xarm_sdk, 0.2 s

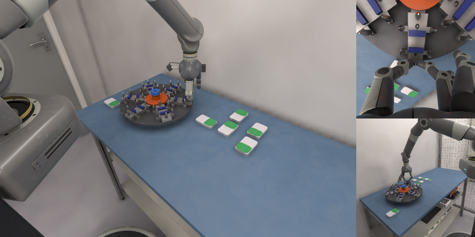R 627 -281 91, 0 0 -100, 100 0 0, 5, tips 0 -16 175, 30 100 174, 0 13 177, -30 99 175. Base. Camera -147 -376 556, 78 16 -61, 17 -98 -5
arm.set_servo_cartesian([627.5, -281.0, 91.3, -179.9, 0.1, 89.9])
arm.set_gripper_position(30)
arm.move_thumb(0.0, -15.9, 174.8)
arm.move_index(30.3, 99.7, 174.2)
arm.move_middle(0.0, 12.8, 177.4)
arm.move_ring(-30.3, 98.5, 174.9)
base.move(0.0, 0.0, 0.0)

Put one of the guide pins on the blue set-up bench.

arm.set_servo_cartesian([627.6, -281.0, 101.1, -180.0, 0.1, 89.9])
arm.set_gripper_position(0)
arm.move_thumb(0.0, 3.8, 165.3)
arm.move_index(30.3, 95.7, 176.2)
arm.move_middle(0.0, -19.1, 160.2)
arm.move_ring(-30.3, 95.5, 175.9)
